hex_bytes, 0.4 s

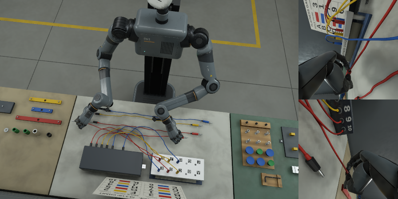R -407 1339 484, -72 70 1, -21 -20 -96, 2, tips 17 32 107, 25 56 110, 6 45 64, -14 43 56. L 226 1339 391, 70 70 -12, -4 20 98, 2, tips 17 -32 107, 25 -57 109, 6 -45 64, -14 -43 56. Base. Camera 1394, 2 90 44, 100 -3 0

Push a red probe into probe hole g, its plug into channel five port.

6AD3816677EF8007EEFFF8078327ED7F97D97D980080080080080080069BAB07027FB81C7F4FFF7FD7D67F17F382C7E8800800800800800800800800800
